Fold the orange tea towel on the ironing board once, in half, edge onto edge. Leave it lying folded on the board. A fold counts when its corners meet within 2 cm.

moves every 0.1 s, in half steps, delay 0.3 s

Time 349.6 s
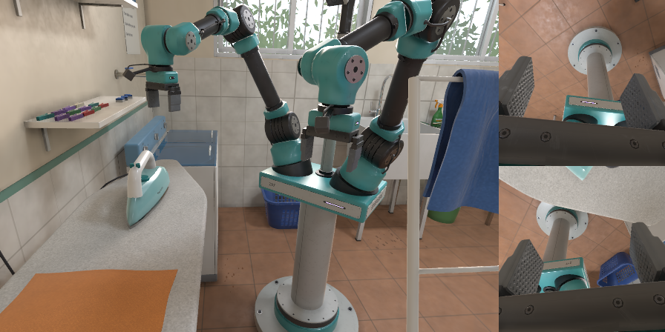C521 R433543484500600500421500561094 L545555402500600500420500560094

hold
R503504482497496500500 L492502494499498502500
R508510454493490503500 L482506484496494502500
R513516426490484503500 L471512475493492503500
R516516408485480504500 L465514470490490503500
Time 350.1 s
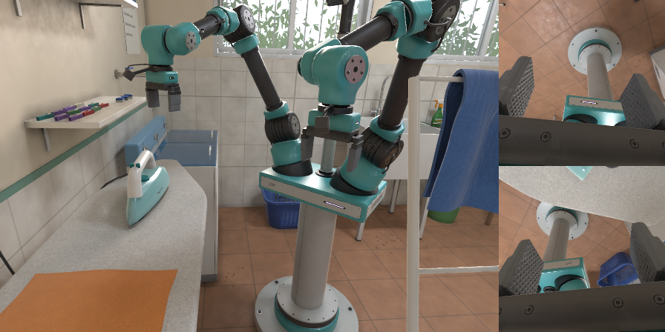C521 R433543483500600499420500560094 L544555402499600499420500560094

R518520395485480504500 L460516467490490503500
R518520392484478506500 L458516465490488503500
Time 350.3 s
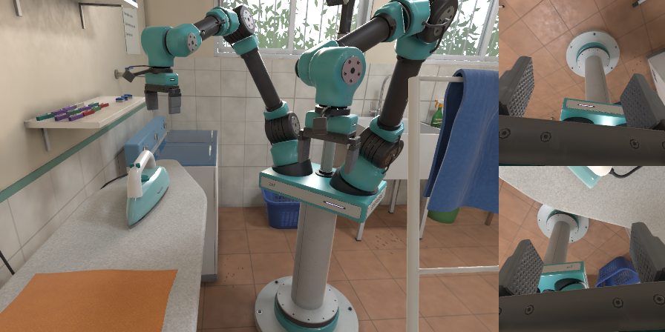C521 R435544475499600496417501556094 L541556399498600497418500557094

R519524391482478504500 L457516464489488505500
R518524395482478504500 L457514467489488505500
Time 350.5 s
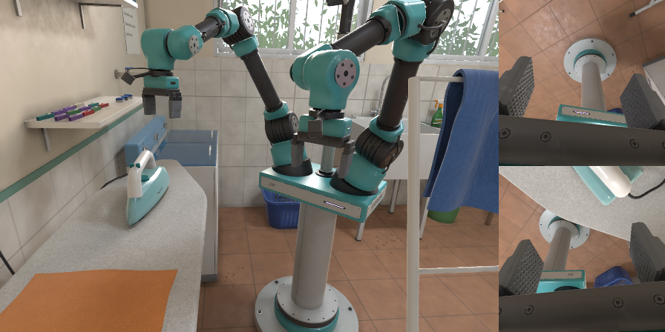C521 R437546464498599490413503549094 L537557396498600493416502554094

R518528395485478504500 L458516465489488505500
R518530395485478504500 L458516465489488505500
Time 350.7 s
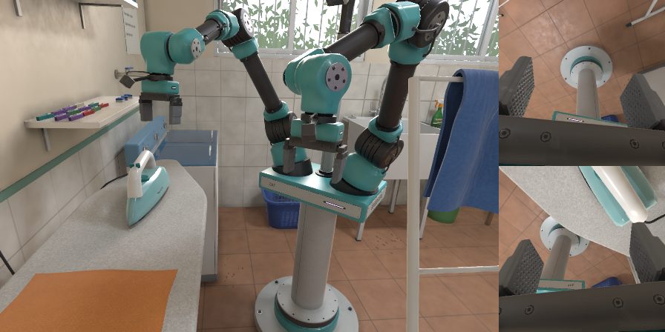C521 R438549452497599483409504541094 L532559392496599489413502550094

R516536398483480503500 L459518468489490505500
R514540402483480503500 L458518470489490505500
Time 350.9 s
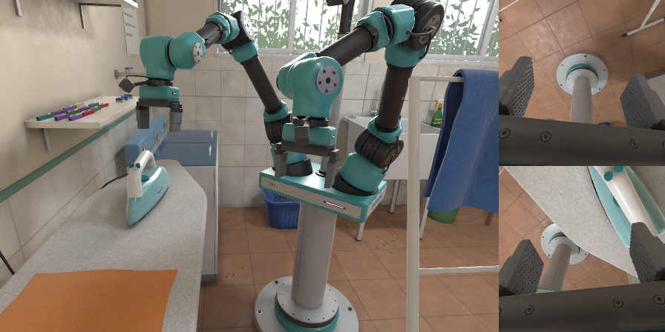C521 R440552440497597478406505533094 L528561388496599485411503546094

R514546402484480506500 L459518468490488503500
R512550403485480504500 L459518468490488503500
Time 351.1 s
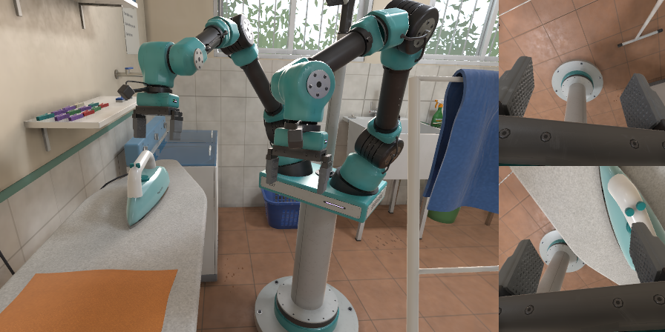C521 R442556429498596472403506526094 L523563384495598481409503542094

R510556407485482504500 L458520470490490503500
R509558411487484505500 L459520471489490505500
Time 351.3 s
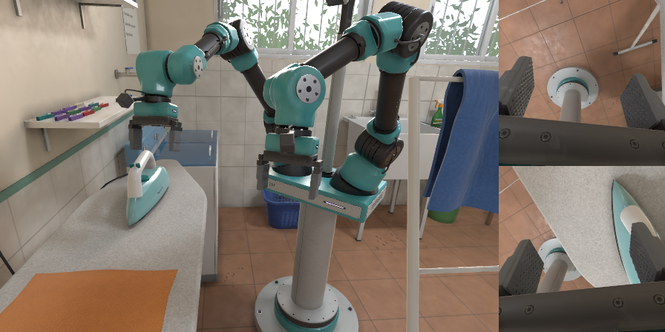C521 R444560419499594467402505518094 L519565381494597478407503538094

R509564411488484504500 L459520471489490505500
R506566416488484504500 L461520475490490503500
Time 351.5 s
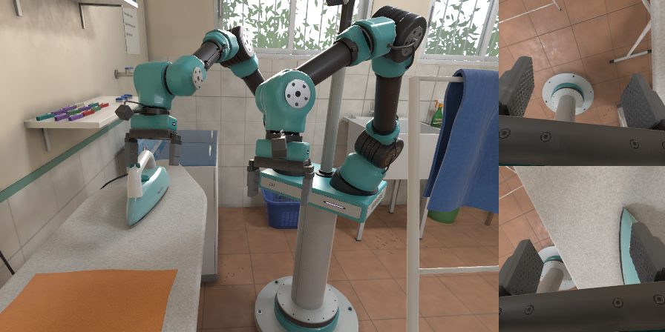C521 R445566409500592462401504511094 L514567378494596474406504534094

R505566417488484503500 L460518474492490504500
R508566417488484504500 L460520474492490504500
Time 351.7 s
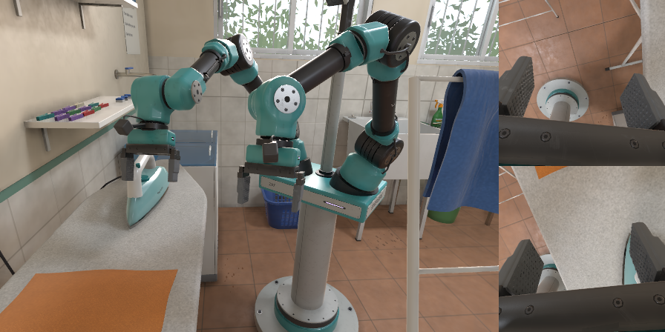C521 R446573399501591458400503504094 L510569374494595470405503530094

R506558426489486502500 L466518476490492503500
R503546443492490501500 L474514481493494503500
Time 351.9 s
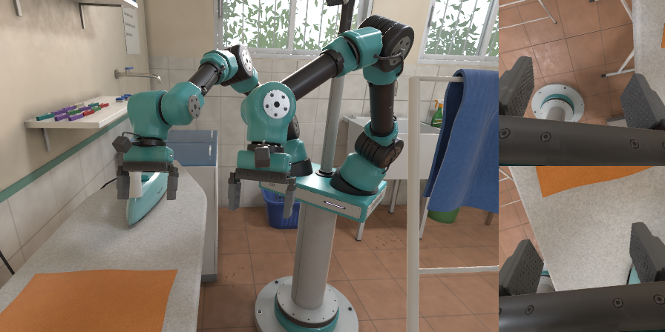C521 R447580390503589454400502498094 L505571372494594467404503526094

R503528465494494501500 L484506488496496502500
R500512486
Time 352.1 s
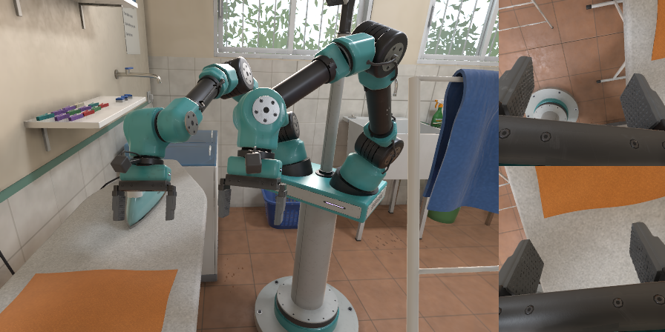C521 R447587381505587451400501492094 L501573369494593464403503523094

R498500499 L500500500
hold
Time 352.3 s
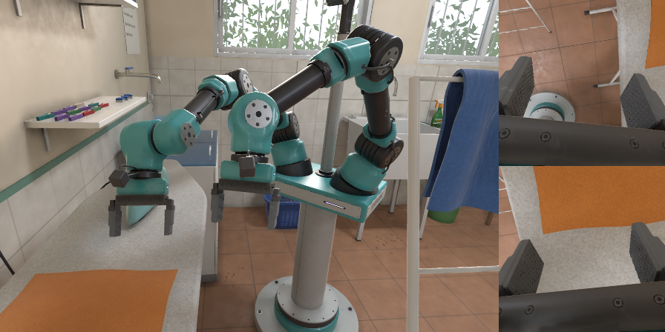C521 R448591377506586449401500490094 L499574367494592462402502521094

L500500500
R501510491
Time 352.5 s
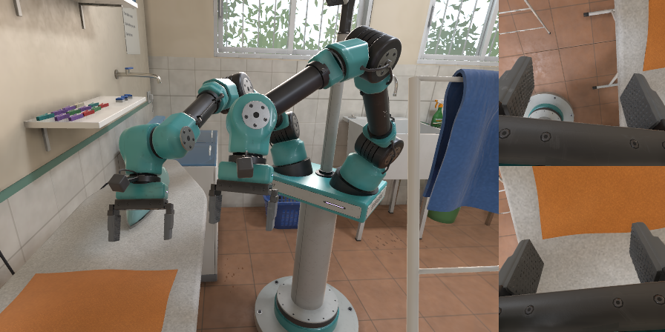C521 R448591377506586449401500490094 L499574367494592462402502521094

R502526477497500500500
R504542466
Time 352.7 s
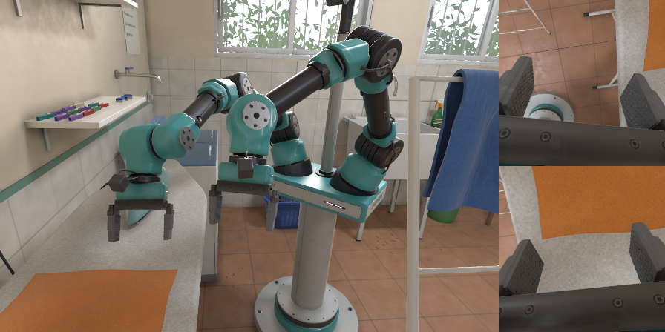C521 R448591377506586449401500490094 L499574367494592462402502521094

R502548462497502500500
R504550466
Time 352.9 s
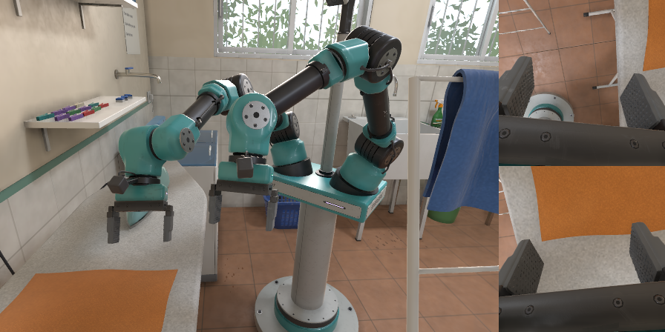C521 R448593374506585448401500490094 L499574367494592462402502521094

R501544478
R501532488
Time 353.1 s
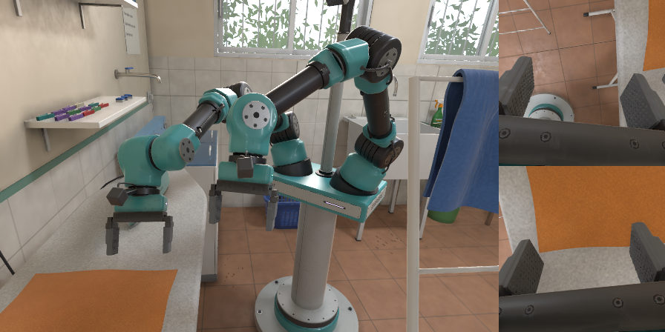C521 R448599370505585448400500490094 L499574367494592462402502521094

R500518497
R500506500
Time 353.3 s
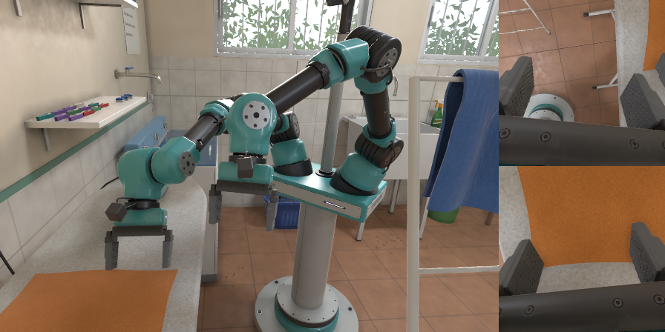C521 R448603368505585447400500490094 L499574367494592462402502521094

R500508500
R500508500
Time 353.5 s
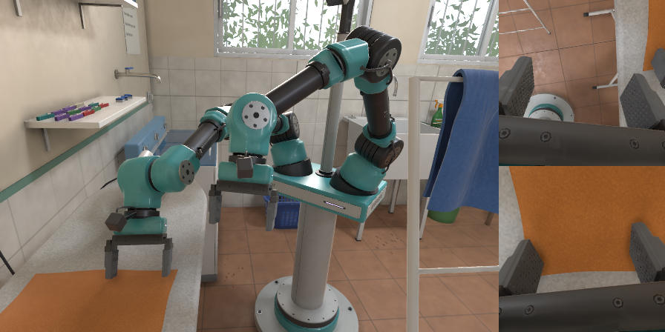C521 R448606367505585447400500490094 L499574367494592462402502521094

hold
R500508500
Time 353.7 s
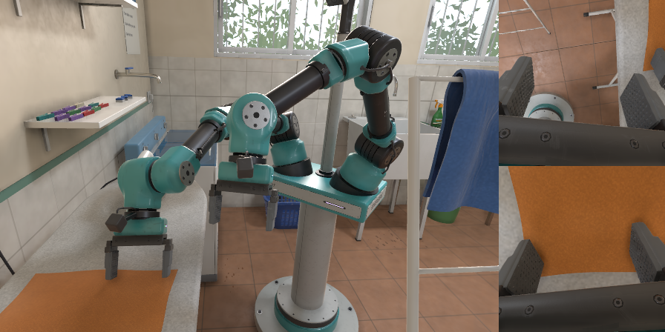C521 R448606367505585447400500490094 L499574367494592462402502521094

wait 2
R509510519504500501500
R518510537507500500500
R528510554509500501500
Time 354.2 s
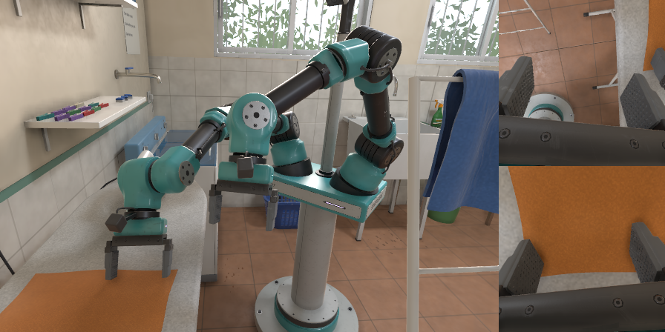C521 R448606367505585447400500490094 L499574367494592462402502521094

R532508565512500501500
R530508561512500501500
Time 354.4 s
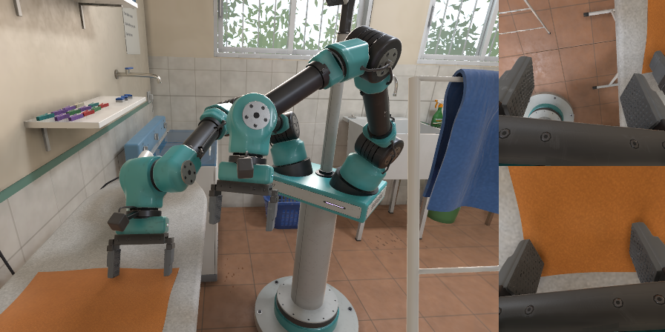C521 R450606371505586449400500491094 L499574368494592462402502521094

R522504548509500501500
R512488528
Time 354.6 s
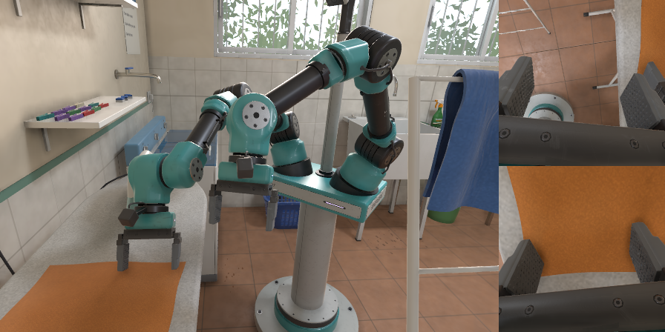C521 R453606377505587452400500491094 L499574367494592462402502521094

R498468513
R476454510504500501500
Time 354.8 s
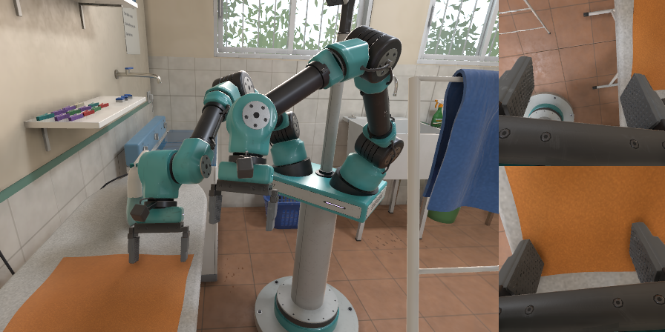C521 R456606382504589454400500491094 L499574367494592462402502521094

R455450515507500500500
R440460519507500500500
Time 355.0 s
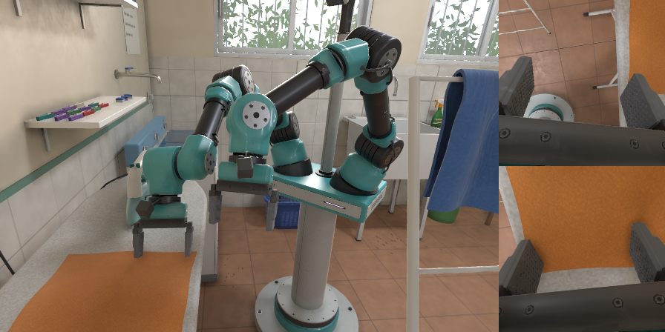C521 R456603384504589455400500491094 L499574367494592462402502521094

R433470521507500500500
R443482518
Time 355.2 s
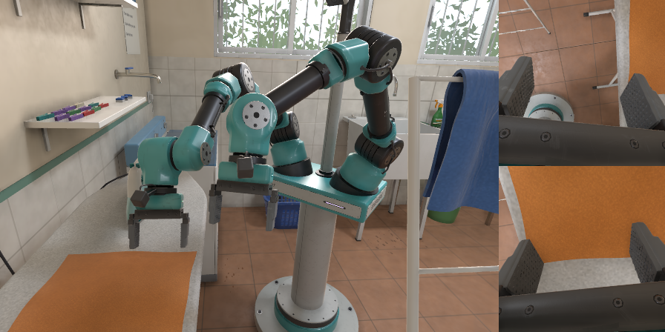C521 R451598385504590457400500491094 L499574367494592462402502521094

R457486511504500501500
R478492507
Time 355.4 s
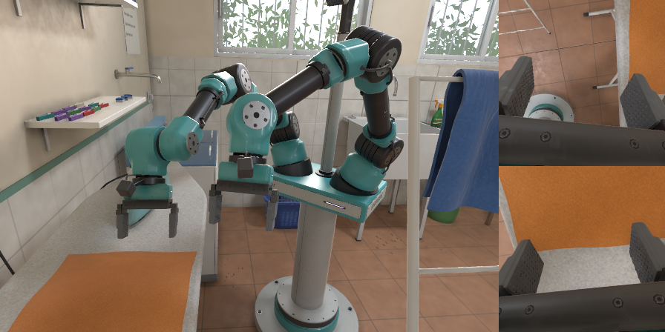C521 R444594388504591459400500491094 L499574367494592462402502521094

hold
hold
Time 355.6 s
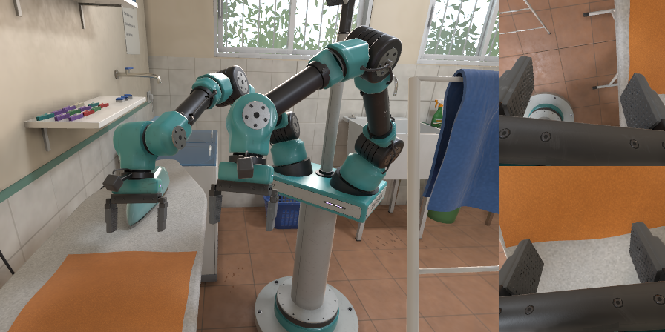C521 R439593389504592461400500491094 L499574367494592462402502521094

hold
R500508493
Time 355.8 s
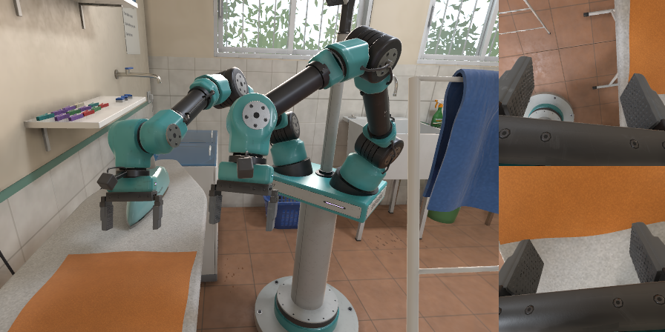C521 R438592390504592461400500491094 L499574367494592462402502521094

R500522480
R499538470500502500500
R499548463
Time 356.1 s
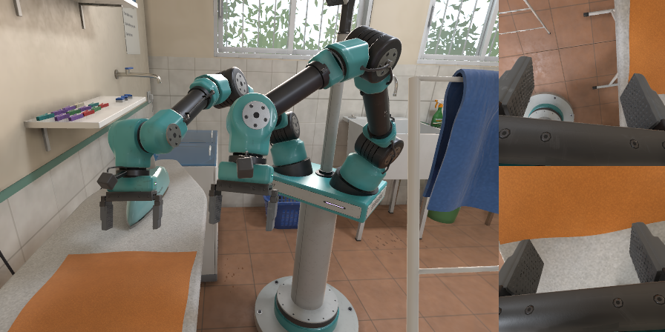C521 R438592389504592461400500491094 L499574367494592462402502521094

R500548468
R501544478
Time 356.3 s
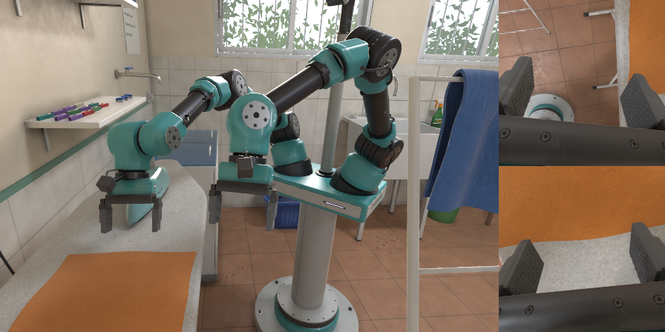C521 R438595387503592461400500491094 L499574367494592462402502521094

R500530490
R499520494
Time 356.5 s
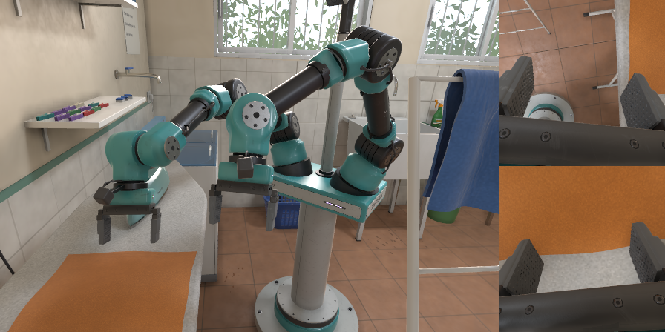C521 R438601383503592461400500492094 L499574367494592462402502521094

R498510499
R500508500500502500500
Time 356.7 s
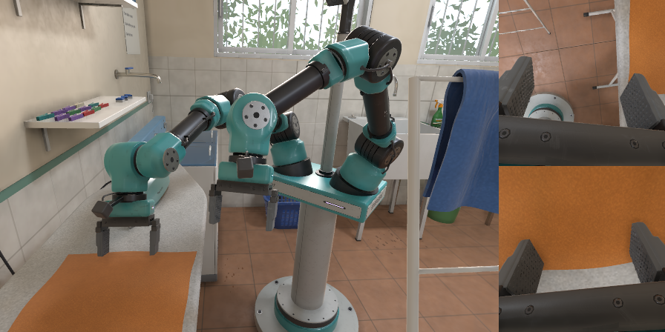C521 R438605381503592461400500492094 L499574367494592462402502521094

R500510500
hold
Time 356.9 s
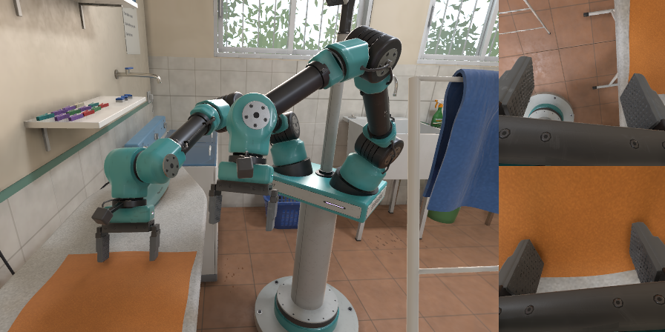C521 R438606380503592461400500492094 L499574367494592462402502521094

hold
hold
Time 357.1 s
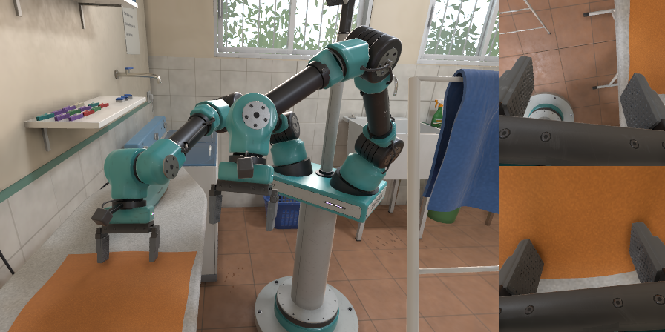C521 R438606381503592461400500493094 L499574367494592462402502521094

R512508511499502502500
R524508525497504500500
R539508538497508500500
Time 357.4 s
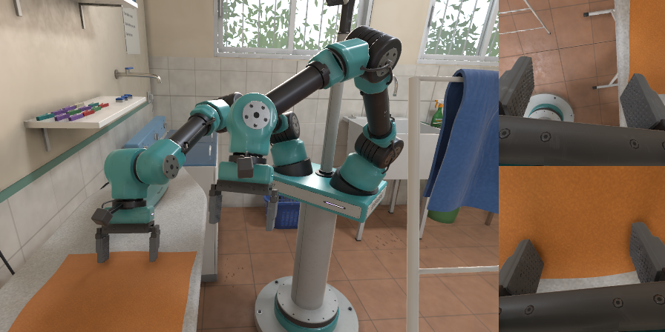C521 R438606381503592461400500492094 L499574367494592462402502521094

R548508546497508500500
R553508550497508500500
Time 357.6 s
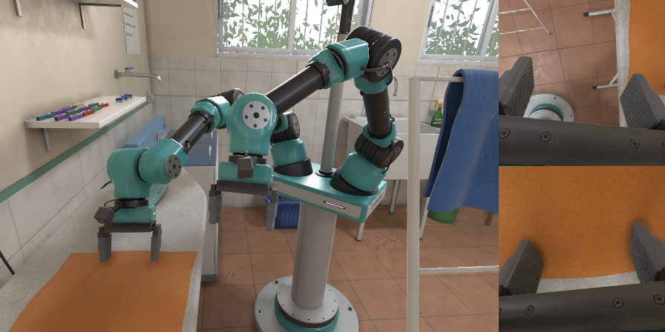C521 R440606383502592460400500494093 L499574368494592462402502521094

R551508549497508500500
R544506541497506500500
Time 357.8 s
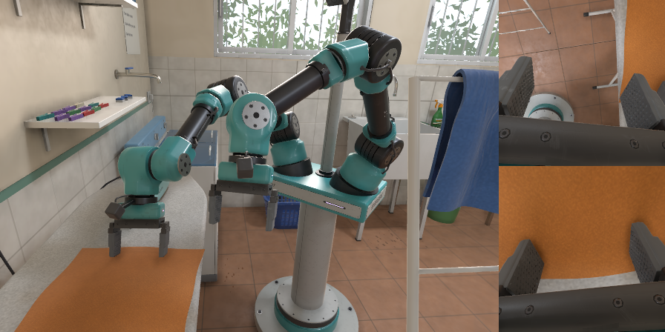C521 R445606388501591458400500498093 L499574367494592462402502521094

R532506530498504499500
R519508518500502500500
